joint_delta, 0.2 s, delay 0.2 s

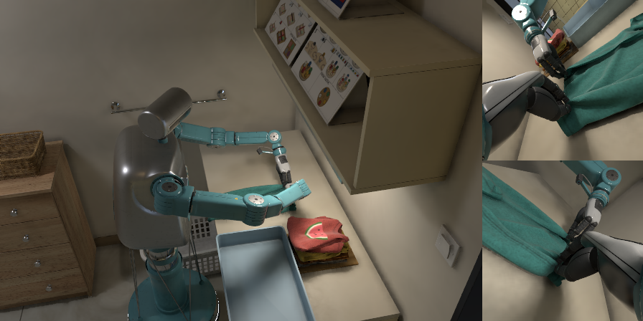R joints 88 17 -98 55 127 -48 -64, 595 -30 41, 1 12 -99, 13 98 12, 0, tips 16 42 123, 21 55 125, 5 54 124. L joints 64 18 -41 56 83 -73 -64, 607 100 44, 3 -17 -99, -17 97 -17, 0, tips 16 -42 123, 21 -57 125, 4 -56 124. Torso joints 264. Base. Camera 116 -1426 1378, 15 79 -60, 98 -21 -3

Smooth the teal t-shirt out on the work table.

R482496529486515502470500t501513495i499489496m500498499 L487500515498516508482500t501489496i499510496m500503499
